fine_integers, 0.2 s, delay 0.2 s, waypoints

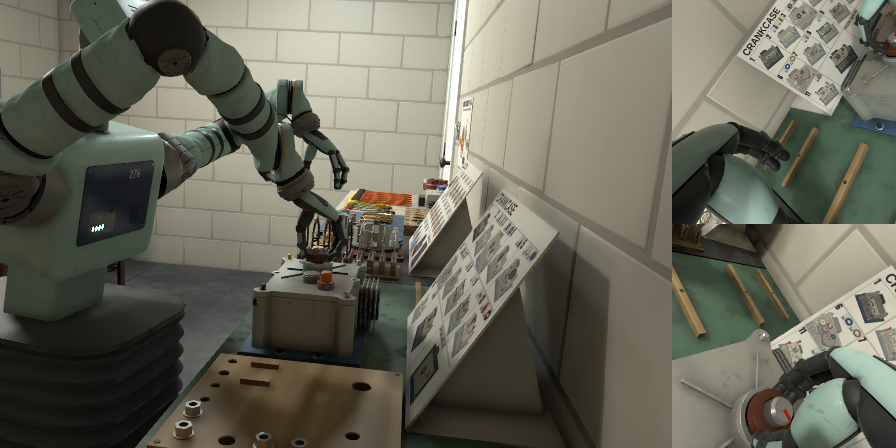R 444 103 999, -6 -1 -100, 87 48 -5, 31, tips 13 17 104, 20 61 105, 6 60 105. L 365 361 1093, 0 0 -100, -98 19 -1, 66, tips 13 0 105, 20 -79 106, 5 -78 105. Camera 741 -872 1241, -26 95 -18, 96 28 6
44356,10344,99919,-15787,-26686,619,3088,1341,1738,10402,1968,6129,10519,564,6042,10475,36492,36128,109263,-19931,24256,-80,6606,1278,3,10470,1992,-7879,10569,509,-7847,10513

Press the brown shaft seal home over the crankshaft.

44289,10400,99980,-15778,-26686,628,1808,1344,1937,10402,1971,5984,10518,564,5892,10475,36437,36111,109285,-19935,24246,-72,6703,1303,46,10482,1990,-7893,10567,590,-7861,10523
